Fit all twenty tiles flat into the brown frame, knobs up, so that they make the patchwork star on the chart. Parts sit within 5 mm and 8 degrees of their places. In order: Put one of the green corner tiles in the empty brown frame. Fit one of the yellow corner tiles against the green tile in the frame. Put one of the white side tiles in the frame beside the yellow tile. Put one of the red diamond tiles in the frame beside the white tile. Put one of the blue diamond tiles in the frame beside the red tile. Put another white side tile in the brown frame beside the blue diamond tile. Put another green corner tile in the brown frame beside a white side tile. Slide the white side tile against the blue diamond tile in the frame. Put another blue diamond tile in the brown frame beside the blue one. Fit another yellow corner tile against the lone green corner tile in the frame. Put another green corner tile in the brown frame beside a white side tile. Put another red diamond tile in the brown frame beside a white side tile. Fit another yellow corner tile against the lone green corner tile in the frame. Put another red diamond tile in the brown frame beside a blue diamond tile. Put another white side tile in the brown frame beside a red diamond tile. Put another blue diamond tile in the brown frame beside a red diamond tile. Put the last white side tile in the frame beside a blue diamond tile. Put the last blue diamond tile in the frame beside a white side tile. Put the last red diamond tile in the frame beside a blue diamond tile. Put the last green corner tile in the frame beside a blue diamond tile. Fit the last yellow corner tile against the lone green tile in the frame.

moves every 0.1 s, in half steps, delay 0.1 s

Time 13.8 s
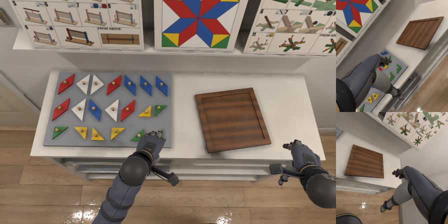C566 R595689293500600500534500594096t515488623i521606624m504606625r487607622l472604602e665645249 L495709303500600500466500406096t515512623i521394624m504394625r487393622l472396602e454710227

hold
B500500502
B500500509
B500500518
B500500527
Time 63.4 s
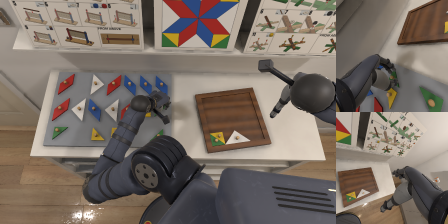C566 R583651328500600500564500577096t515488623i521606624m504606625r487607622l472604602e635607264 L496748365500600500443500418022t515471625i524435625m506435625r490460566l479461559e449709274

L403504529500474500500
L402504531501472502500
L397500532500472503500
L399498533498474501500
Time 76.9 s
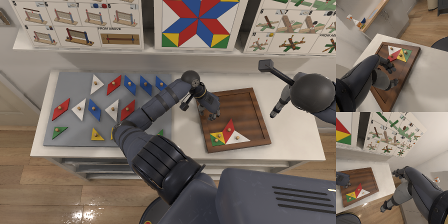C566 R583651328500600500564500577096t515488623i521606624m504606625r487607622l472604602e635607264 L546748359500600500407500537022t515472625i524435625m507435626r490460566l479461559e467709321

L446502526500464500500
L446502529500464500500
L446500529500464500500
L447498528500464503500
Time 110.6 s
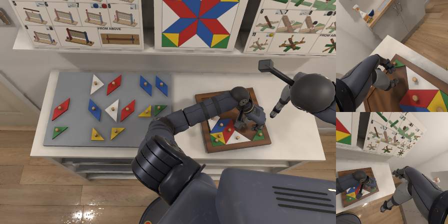C566 R583651328500600500564500577096t515488623i521606624m504606625r487607622l472604602e635607264 L592748347500600500402500522022t515472625i524435625m507434626r490460566l479461560e496712327

L433500524500468500500
L433502524498468501500
L430502524498468501500e441502472
L430502524501468502500
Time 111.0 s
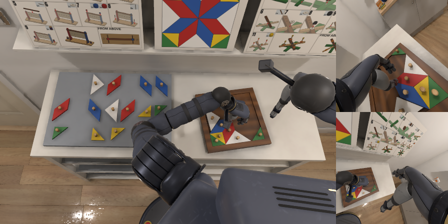C566 R583651328500600500564500577096t515488623i521606624m504606625r487607622l472604602e635607264 L577748353500600500400500496022t515472625i524435625m507434626r490460566l479461560e481713323

L436508521501470502500
L442512519500474500500
L455512516500480500500
L467512511501484502500
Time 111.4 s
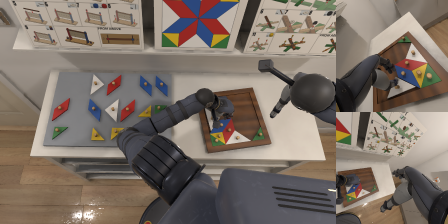C566 R583651328500600500564500577096t515488623i521606624m504606625r487607622l472604602e635607264 L563750358501600500404501474022t515472625i524435625m507434626r490460566l479461560e470713316

L480510507
L490508504500496500500
L496506501
L497504500
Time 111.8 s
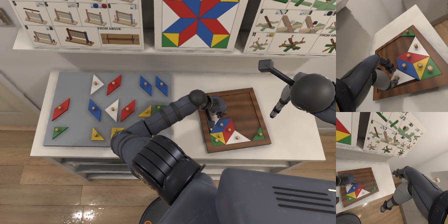C566 R583651328500600500564500577096t515488623i521606624m504606625r487607622l472604602e635607264 L557752360500600500406500466022t515472625i524435625m507434626r490460566l479461560e466712313

hold
hold
hold
L500512500
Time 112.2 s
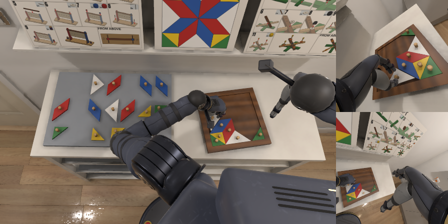C566 R583651328500600500564500577096t515488623i521606624m504606625r487607622l472604602e635607264 L557752360500600500406500466022t515472625i524435625m507434626r490460566l479461560e465712313

L498526501t500495500i500505500m500505500
L497528500t500494500m500506500
L499518498i500506500m500506500
L500510500t500495500i500506500m500506500
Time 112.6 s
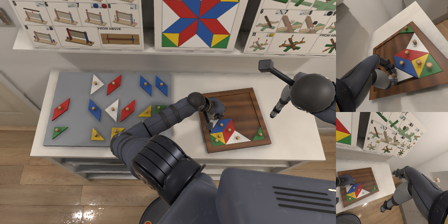C566 R583651328500600500564500577096t515488623i521606624m504606625r487607622l472604602e635607264 L556757360500600500406500466013t515467625i524439626m507439626r490460566l479461560e466713312

Lt500495500i500506500m500506500
Lt500495500i500506500m500504500
Lt500500499i500506499m499500499
Lt500495498i499501499m499503498r500500499l500500499
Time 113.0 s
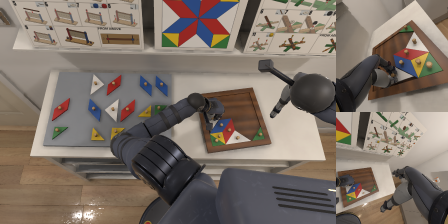C566 R583651328500600500564500577096t515488623i521606624m504606625r487607622l472604602e635607264 L557758360500600500406500466006t515465625i524446626m507443627r490460566l479461560e466713312

Lr500499498l500499498
Lm500504499
L499498496t500496499m500503499r500499498
L496498493
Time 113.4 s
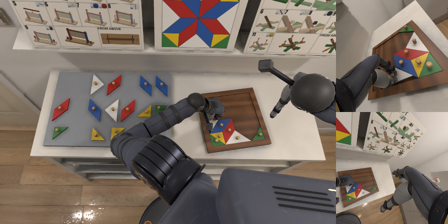C566 R583651328500600500564500577096t515488623i521606624m504606625r487607622l472604602e635607264 L557758360500600500406500466006t515465625i523445625m506443626r490459564l479460558e466713312

L495500491500502500500
L495500488
L494500487498502501500
L495500488
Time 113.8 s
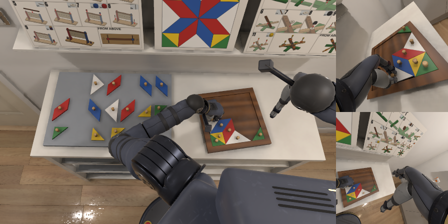C566 R583651328500600500564500577096t515488623i521606624m504606625r487607622l472604602e635607264 L555758357500600500406500467006t515465625i523445625m506443626r490459563l479460558e464713311

L498500494500502500500
Lt500497499i500501500m500503499r500500499l500500499
L500500497t500499500m500501500
L502498499t500501500i500499500m500499500r500500501l500500501
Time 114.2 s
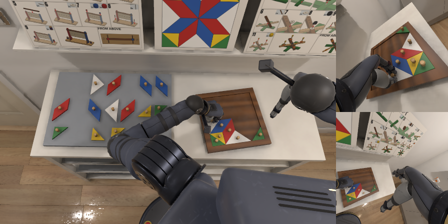C566 R584651328500600500564500577096t515488623i521606624m504606625r487607622l472604602e635607264 L555758356500600500405500468006t515464624i523445625m506442626r490459563l478460557e463712310

Lt500503500i500498500m500498500r500500501l500500501
Lt500504500i500496500m500497500
Lt500505500i500495500m500496500
Lt500505500i500492500m500494499r500500501l501500501
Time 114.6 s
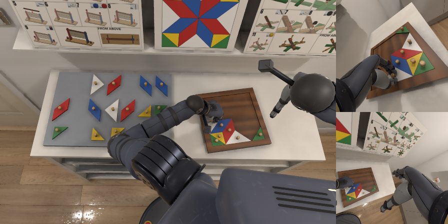C566 R583651328500600500564500577096t515488623i521606624m504606625r487607622l472604602e635607264 L555758356500600500405500468012t515468625i523442625m506440626r490459564l478460558e463712311

hold
Lr500500502
Lr500501501l500501501
Lr500501501
hold
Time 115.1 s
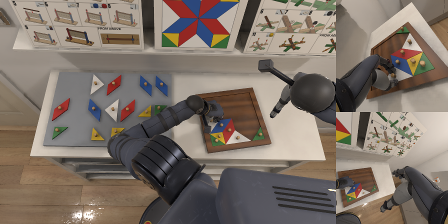C566 R583651328500600500564500577096t515488623i521606624m504606625r487607622l472604602e635607264 L555758356500600500405500468022t515472624i523435625m506434625r490460566l479461559e463712310

L500494500m500501500
L500486500
L500480503500498500500
L495476507500496500500
L486474512500492500500
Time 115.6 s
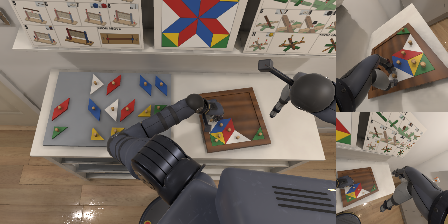C566 R583651328500600500564500577096t515488623i521606624m504606625r487607622l472604602e635607264 L555755357500600500405500467022t515472625i523435625m506435625r490460566l478461559e463712311

L478476517500484500500
L467478526500476500500
L460482533500470500500e490502482
L455488537500466500500
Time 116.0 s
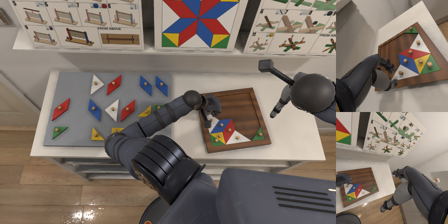C566 R583651328500600500564500577096t515488623i521606624m504606625r487607622l472604602e635607264 L550750361500600500410500456022t515472625i523435625m506435625r490460566l478461559e461711311

L449494539500464500500
L445498540501464502500
L444500539500462503500
L448500538500462500500
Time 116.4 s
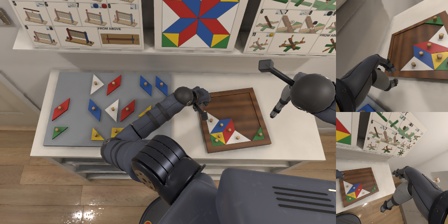C566 R583651328500600500564500577096t515488623i521606624m504606625r487607622l472604602e635607264 L541748368501600500423500436022t515472625i523435625m506435625r490460566l478461559e458711306

L451500538500462500500
L451500541501462502500
L451500541501464502500
L449500542500464500500
